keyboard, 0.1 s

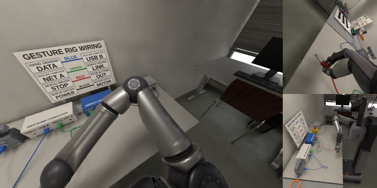R -290 491 -3, 7 100 -4, -97 6 -22, 9, tips 13 29 104, 19 50 105, 5 49 105, -8 36 47. Base. Camera 559, 0 69 73, 100 0 0

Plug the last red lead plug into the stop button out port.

> d8 r4 w14 e6 l4 x9
